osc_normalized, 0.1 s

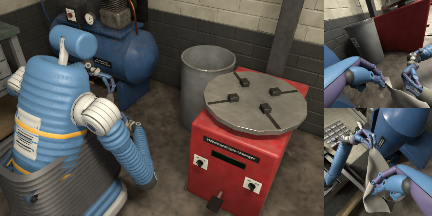R 547 196 310, -59 80 7, 81 59 5, 0, tips 10 36 143, 25 41 142, 6 46 143, -9 36 57. L 667 261 428, -24 -36 -90, -76 65 -5, 0, tips 11 -38 143, 21 -47 141, 5 -49 143, -9 -36 58. Camera -512 -952 1584, 66 43 -62, 54 -84 -1

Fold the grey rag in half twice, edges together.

[-0.070, -0.004, -0.009, -0.071, -0.108, 0.111, 0.99, 0.000, 0.000, 0.000, 0.000, 0.000, 0.000, 0.000, 0.000, 0.000, 0.000, 0.000, 0.000, 0.002, -0.001, -0.001, 0.000, 0.000, 0.000, 1.00, 0.000, 0.000, 0.000, 0.000, 0.000, 0.000, 0.000, 0.000, 0.000, 0.000, 0.000, 0.000]
